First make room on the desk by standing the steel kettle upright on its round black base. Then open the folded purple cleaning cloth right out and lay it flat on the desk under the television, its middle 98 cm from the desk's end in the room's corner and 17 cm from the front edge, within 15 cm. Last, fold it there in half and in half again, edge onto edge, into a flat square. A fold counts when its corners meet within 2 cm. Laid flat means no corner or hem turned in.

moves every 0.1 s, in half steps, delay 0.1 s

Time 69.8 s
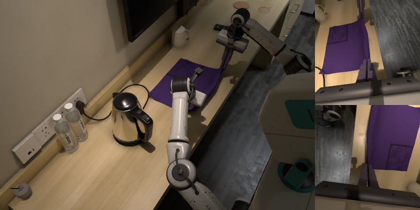C548 R568726515486599503417487554003e630691470 L531725458527585545584502446003e509686354

R490480506508500514500 L489480504510496510500
R487474510512500516500 L486474508514494513500
R484470512514500520500 L483472510518494515500
R484468512513502523500 L483470510519494517500
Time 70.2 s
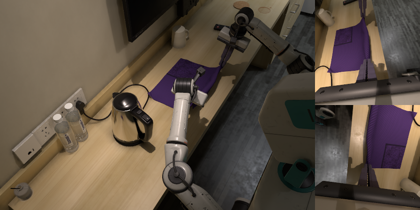C548 R565721517476597510419474552003e635691469 L528720459518582554585514450003e505684350

R485470511512502521500 L484468512518494515500
R485472511513500518500 L485472511515494514500
R489478509510500513500 L488480507511494512500
R493486504506500510500 L493486504509496508500
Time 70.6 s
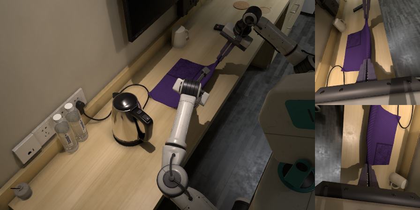C548 R562715519463591519424458550003e640691468 L525714461506576565585530457003e502682347

R497494502
R498498501 L498498501
hold
hold
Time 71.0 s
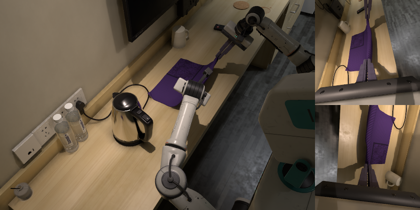C548 R561713519460589521426455549003e641691468 L524712462504574567585533459003e502681347

hold
hold
R502502499500500496500 L502502499499500498500
R505506497497500490500 L505506497495502496500
R508510498495500482500 L508510493493504492500
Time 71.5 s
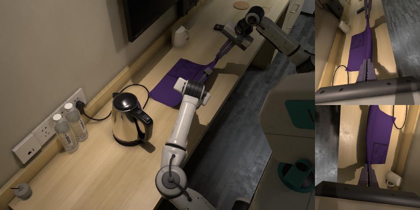C548 R562714519463591520424458550003e640691468 L525713461505575566585531457003e502681347

R512514498492502477500 L509512492492504491500
R513514495491502473500 L512514493489504488500
R515516494489502469500 L514514492489504488500
R517514493489502469500 L514516492489506488500
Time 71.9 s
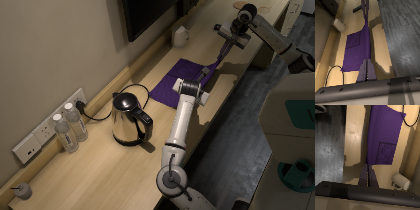C548 R565717518482597513418477553003e629689470 L527716460514579560586521453003e503683349

R516514491489500469500e449476504 L513516490488506486500
R514514492489500469500e452470500 L516514491489504485500
R514512492490500471500e453464499 L514512492490504487500
R515512494490500471500e459458493 L514512492489506488500
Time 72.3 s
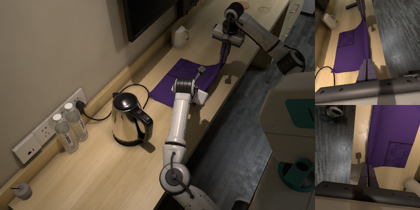C548 R567720517502600506416499554003e618683470 L530719458523581553585509449003e506685351

R515508494490502474500e460456490 L512510493489506488500
R510506497494502481500e467468491 L509510492492504491500
R506504499496500489500e478482494 L506508494495502496500
R504502500499500494500
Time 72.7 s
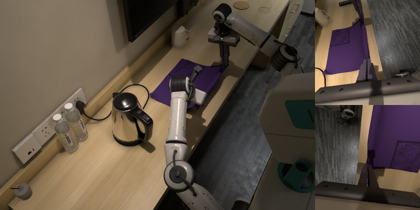C548 R570722516519598500417516554003e611676468 L532721456531583547584499445003e508686353

L502500499499500498500
L500500500
hold
hold
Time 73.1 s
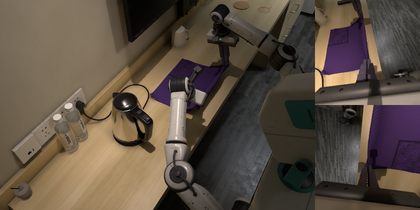C548 R570722516521598499418518554003e611676468 L533721456532583546584498445003e508686353

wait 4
R500500500500500500527 L500500500500500500527
hold
hold
hold
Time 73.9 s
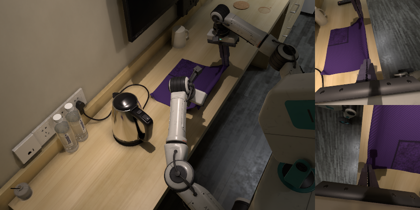C548 R570722516520598500418517554003e611676468 L533721456532583546584498445004e508686353

hold
hold
R500498500498500501500
R501498497500500504500 L502498499
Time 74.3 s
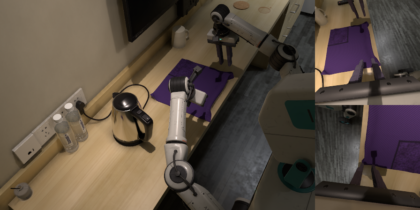C548 R570722516521598499418518554030e611676468 L533721456532583546584498445030e508686353

R502496495502500512500e539496503 L503496498499500503500
R503494494504500519500 L505492497
R502494492504500519500 L505492497499500503500
R501496493503500514500 L502496496499498503500
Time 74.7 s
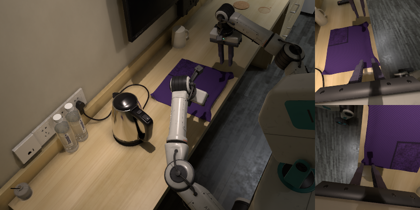C548 R571721514509600502416507554030e621676469 L533720456531584546584499445030e509684353

R500496496501500511500 L503498498
hold
hold
hold
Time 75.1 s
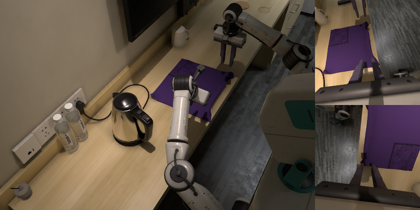C548 R571720514504600503416502554030e625677469 L534719456530584546584500446030e508684353

hold
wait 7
R511510496 L510508494
R526520492499500503500 L523520487497500502500
R541534488498500504500 L538534478496500505500
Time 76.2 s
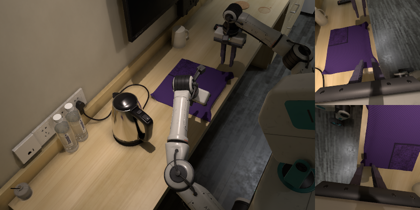C548 R574722513504600502416502554030e628679469 L536722454529585545584500446030e508685352

R550544483496500505500 L550542471494502506500
R548548484497500506500 L548546471493500504500
R541548488 L542546476495500503500
R526542492 L530544483
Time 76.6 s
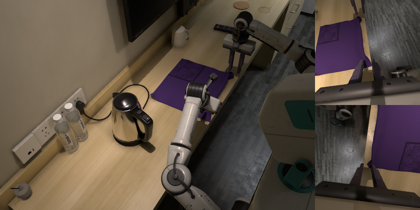C548 R583732510500600501416500554030e643685467 L546730449526587542584501446030e505689351

R511536499498500501500 L516538491
R501530502 L507528496
R498524504 L503522498
R495518503 L500518500
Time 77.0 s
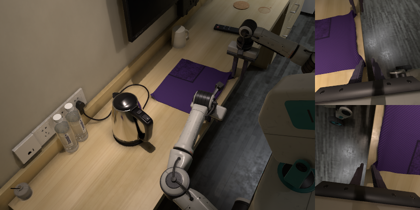C548 R585740510500600500416500554030e645687467 L549738447526587541584501446030e505693350

R495514503 L500516500
R497510502 L500512500
R498508501 L500506500
R501508502 L500508500
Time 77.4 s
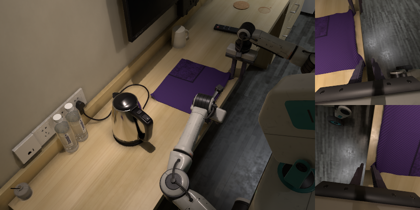C548 R584741510500600500416500554030e644687467 L549740447526587542584501446030e505694350

R504506502
R507508501 L499508498497500499500
R513508499
R518508499 L499508498
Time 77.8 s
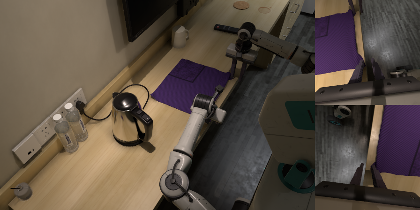C548 R585741510499600500416499554031e646688466 L549740447526587542584501446030e504694350

R516508500
R514508501 L498508497
R515508503 L497508495
R515508506 L496508493
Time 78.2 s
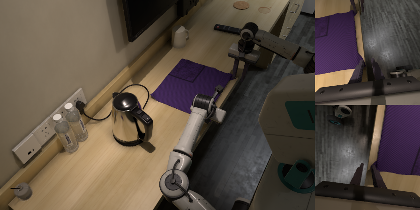C548 R587742510499600501416499554031e648688466 L549740447526587542584501446030e504694350

R513508506 L496508493
R510508506 L497508495
R510508506
L498508497
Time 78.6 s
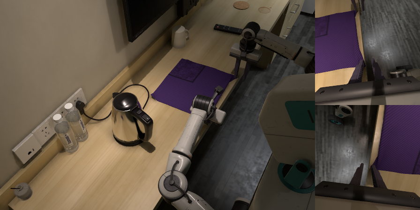C548 R589742511499600500416499554030e648688466 L549740446526587542584501446030e503694349

hold
hold
R506508503 L498508497
R507508505 L497508495
R510508506 L494508494
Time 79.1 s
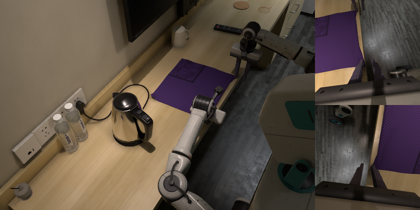C548 R589742511499600500416499554030e648688466 L548740446527587542584501446030e503694349

R512508505 L494508494
R513508506 L494508494
R511508507 L494508494
R511508507 L494508494
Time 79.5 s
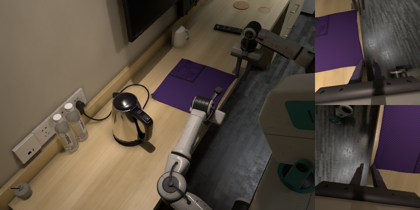C548 R590742512498600500416499554030e648688465 L548740445527587542584501446030e502694348

R510508506 L494508494
hold
hold
R509508504
R510510506 L497510495
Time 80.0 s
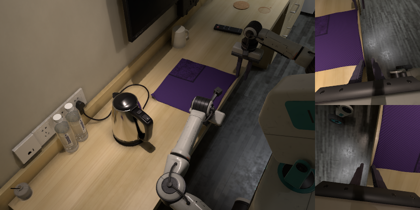C548 R591742512498600500416499554030e649688465 L548740445527587542584500445030e502694348

R511510507 L496510493
R512510509 L495510491
R514512508 L493510492
hold
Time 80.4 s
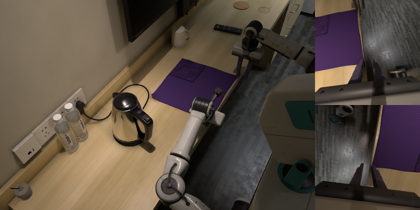C548 R591742513498600500415498553030e649689465 L548740444527587542584501446030e501695347

R509510504 L495510496
R506506503 L496508498
R505498502 L497500499
R499488498 L499488503
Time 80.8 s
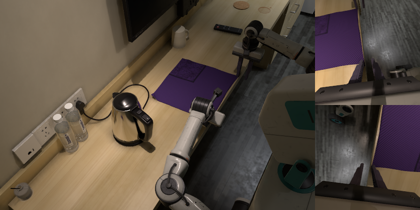C548 R592741513499600500416499554030e649689465 L547740444527587541584500446030e501694347

R487472494 L499472507
R481460490 L497460511
R473458485e480478505 L494458517
R468460484e476476507 L493460520
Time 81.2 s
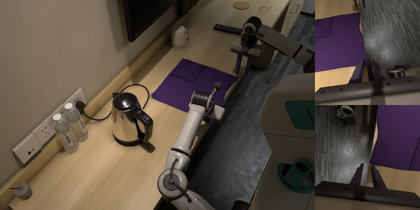C548 R588734511500600500416500554030e646686466 L547732447526587541584500446030e504690350

R472466486e480484505 L494468517
R481480490e484492504 L495478512
R490490494e490496503 L497490506
R497498499e497502502 L499496503
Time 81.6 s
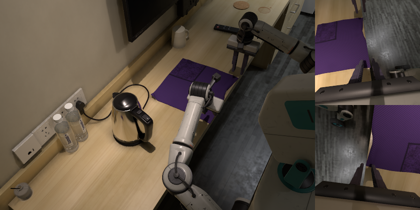C548 R584729509500600500416500554030e642683467 L545727449526588541584500446030e507686352

Re498502501
hold
hold
R491504484
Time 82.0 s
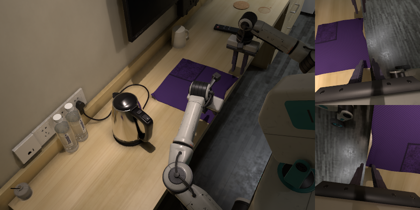C548 R584729509500600500416500554030e642684467 L546727449526587541584500446030e507686352

R481508467
R473510449
R466512436
R464516436
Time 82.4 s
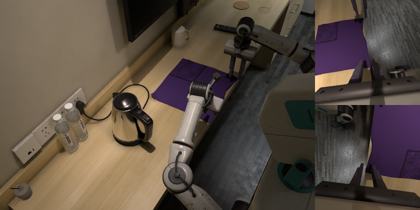C548 R577731496500600501416500554030e643685467 L546727449526587541584500446030e507686352

R466522441
R477528456
R487530473
R491526489
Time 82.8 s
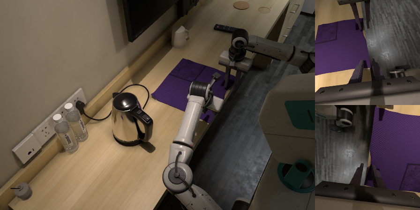C548 R573736488500600501416500554030e643686467 L546727449526587541584500446030e507686352

R493520499
R491514505
R489510509
R489510509
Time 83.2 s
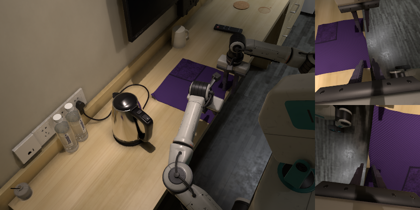C548 R570740489500600500416500554030e641686468 L546727449526587541584500446030e507686352

R491510505
R493510504
R495508503
R500506500
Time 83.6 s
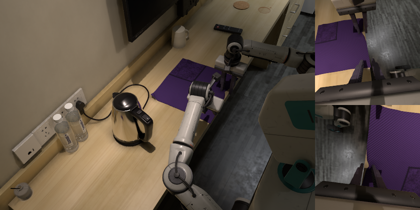C548 R569741490500600500416500554030e640686468 L546727449526587541584500446030e507686352

R505506497
R510508494
R516508491
R517508490
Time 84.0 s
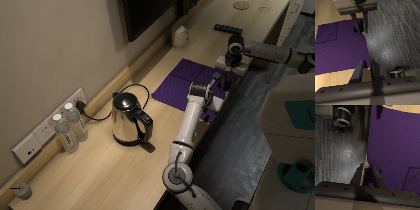C548 R570741488499600501416498554031e642687467 L546727449526587541584500446030e507686352

R519508489
R517508490
R513506495
R510500497
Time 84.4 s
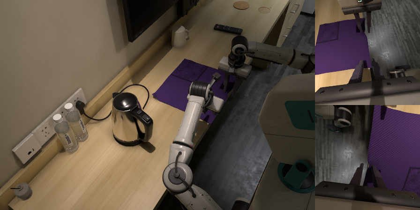C548 R573741487499600501416499554031e645687467 L546727449526587541584500446030e507686352

R506490499
R507478508
R508470518
R512468537
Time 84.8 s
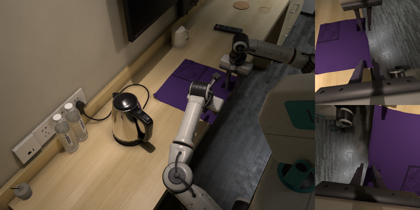C548 R574736490500600500416500554030e644687467 L546727449526587541584500446030e507686352

R517470550
R518472556e489484501
R518474556
R517478546
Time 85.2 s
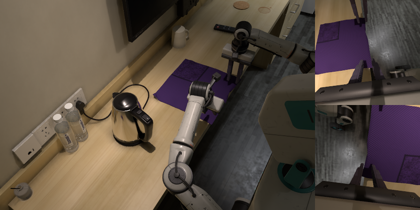C548 R578731501500600500416500554030e642684467 L546727449526587541584500446030e507687352

R512486533
R504492516
hold
R501500502
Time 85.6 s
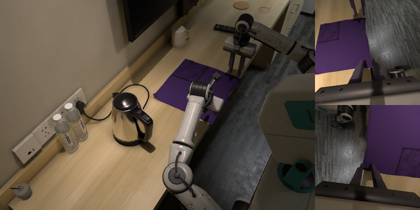C548 R579729505500600500416500554030e641683467 L546727449526587541584500446030e507686352

hold
R501502502 L498502501
R501512506500502500500 L496512505502502499500
R502524515500504500500 L493524511503504498500
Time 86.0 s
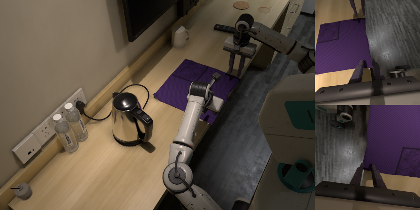C548 R580730506500600500416500555030e641684468 L545729450527587541583500445030e507687352

R503538521500504500500 L489538513503504498500
R503548521500504500500 L491548512503504498500
R503548514 L493546508
R501538506 L498538504
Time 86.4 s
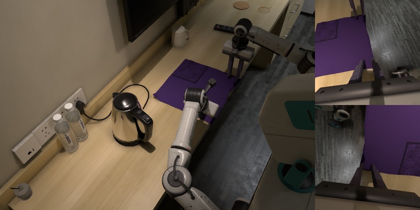C548 R580739510500600500418500557030e641686468 L543738452529586542582500443030e506693352

R500524500 L500524500
R500514500500500500494 L500514500500500500494
hold
R500510500500498500490 L498510501500498500490
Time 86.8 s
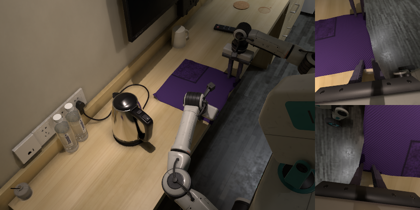C548 R580741510500600500418500557030e641686468 L543740452529585543582500443030e506695352

R498510501500498500490 L497510502498498501490
R495510503499498498490 L497510502497498499490
R493512504499496498490 L495510503497496499500
R493512504500496500490 L491510505498496501490
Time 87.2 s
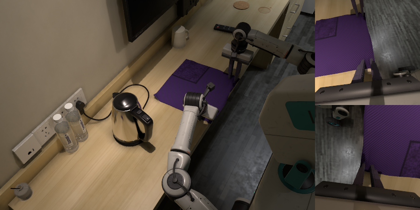C548 R580741510500600500417500555012e640686468 L543740453529585543583499445020e506695351

R496512505498498501496 L491510505
R494512506498498501495 L491510505498498501500
R494512506500496500500 L491510505498496501500
R493512504 L493510504498496501495
